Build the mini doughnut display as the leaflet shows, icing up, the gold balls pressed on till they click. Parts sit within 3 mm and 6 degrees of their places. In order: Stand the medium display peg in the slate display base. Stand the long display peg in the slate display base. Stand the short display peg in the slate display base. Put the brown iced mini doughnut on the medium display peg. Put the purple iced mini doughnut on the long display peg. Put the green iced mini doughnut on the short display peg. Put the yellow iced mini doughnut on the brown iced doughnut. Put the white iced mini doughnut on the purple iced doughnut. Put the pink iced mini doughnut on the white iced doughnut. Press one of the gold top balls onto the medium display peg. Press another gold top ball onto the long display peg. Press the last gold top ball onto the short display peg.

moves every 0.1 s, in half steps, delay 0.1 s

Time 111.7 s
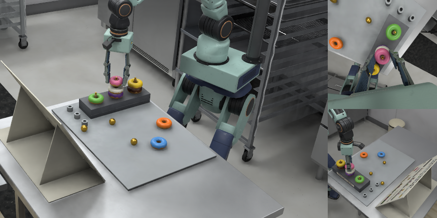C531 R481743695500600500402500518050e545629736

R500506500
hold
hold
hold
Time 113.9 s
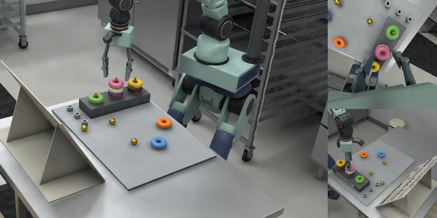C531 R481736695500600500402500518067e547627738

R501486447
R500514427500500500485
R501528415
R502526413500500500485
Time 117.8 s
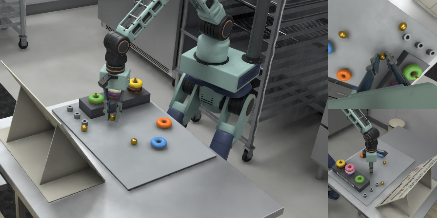C531 R481760662500600500402500518022e535645714

R503444500
R501434498
R500424500501500498500
R499420504
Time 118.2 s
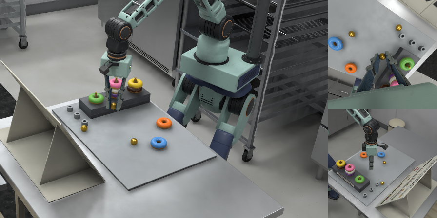C531 R481745662500600500402500518022e539640719

R506424519
R515436538
R521460557
R524482571
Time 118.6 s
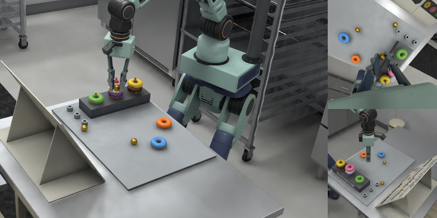C531 R483732667500600500402500518022e543635724

R526492577
R529494577
R530496575
R530496575
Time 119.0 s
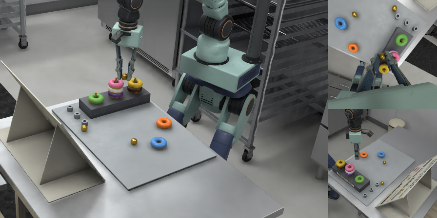C531 R489730684500600500402500518022e550627736

R528496571
R525496564
R521498557
R518500552
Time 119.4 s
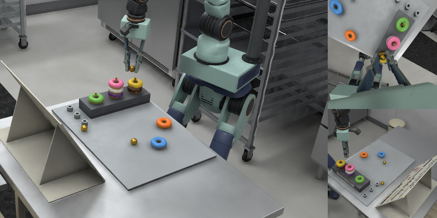C531 R495729699500600500402500518022e558622747

R514502542
R513504531
R506506519
R501508508
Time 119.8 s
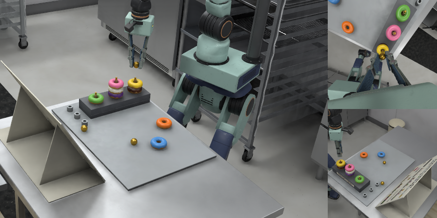C531 R498730707500600500402500518022e562621752

hold
hold
R500500500
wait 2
R500502500
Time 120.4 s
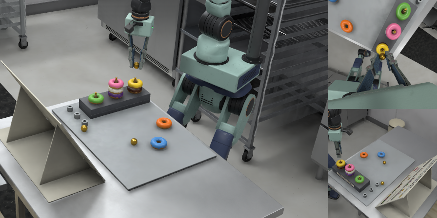C531 R498731708500600500402500518022e562621752

R500506500
R500510500
R500514500
R498518499
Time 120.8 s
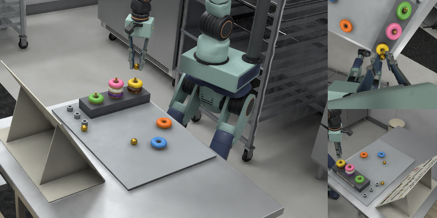C531 R498733708500600500402500518022e562621752

R498522499
R500524500
R500522500
R500518500
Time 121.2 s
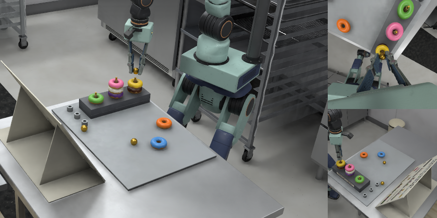C531 R498737708500600500402500518022e560621750

R500516500
R500512500
R500506500
R500502500
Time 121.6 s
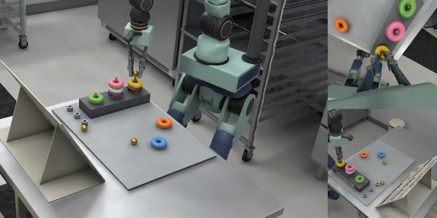C531 R498740708500600500402500518022e559622749

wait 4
R502502501
hold
R500502500
R500504500
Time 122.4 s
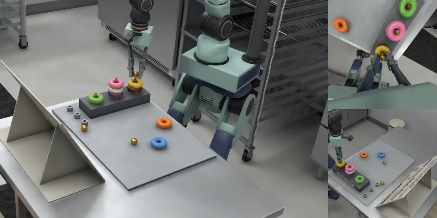C531 R498741708500600500402500518022e559622749

R500506500
R500506500
R500504500
hold
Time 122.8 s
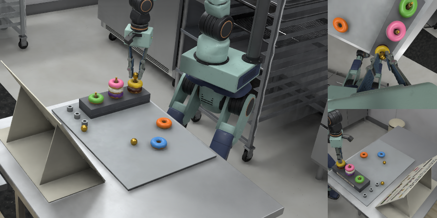C531 R498742708500600500402500518022e558622748

R500502500
hold
hold
hold
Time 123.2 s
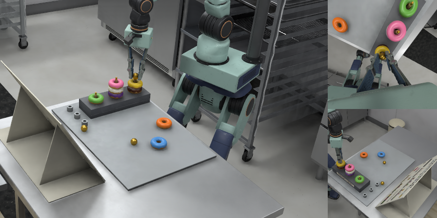C531 R498742708500600500402500518022e558622748

hold
R500502500
R500506500
R500508500
R500508500
R502506501
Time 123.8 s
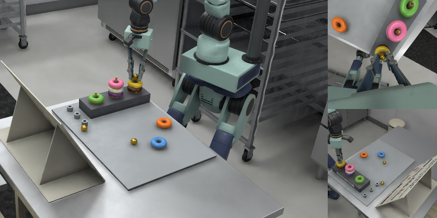C531 R498743708500600500402500518022e557622748

R502508501
R500510500
R500512500
hold
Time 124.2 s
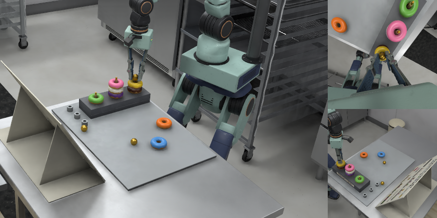C531 R498744708500600500402500518022e557622748

hold
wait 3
R503512502
R502514504
hold
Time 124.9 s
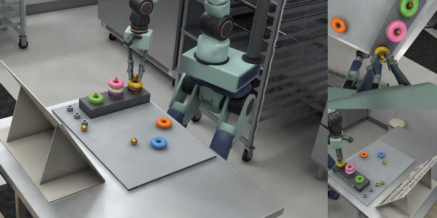C531 R498744708500600500402500518022e557622747

hold
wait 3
R503506500
R503500500
R501494498
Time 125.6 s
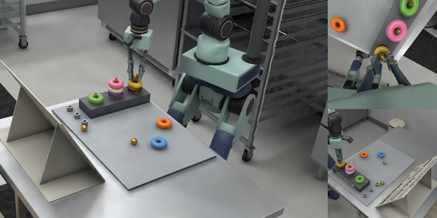C531 R498744708500600500402500518021e557622747

R500488500
R500484500
R500486500
R500488500
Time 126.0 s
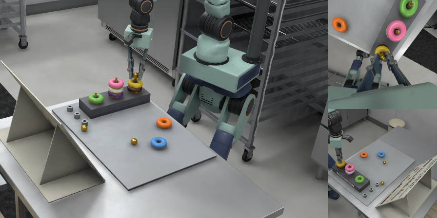C531 R498742708500600500402500518021e558622748

R500492500
R500494500
hold
hold
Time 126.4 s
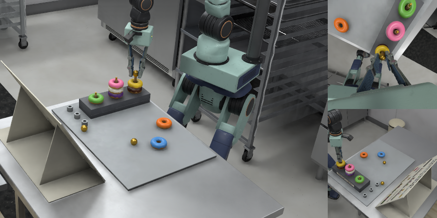C531 R498740708500600500402500518021e559622749

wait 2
R500506500
R500510500
R500514500
R500514500
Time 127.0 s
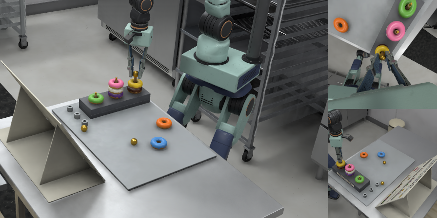C531 R498741708500600500402500518021e558622749

R500512500
R500510500
R500508500
R501506498
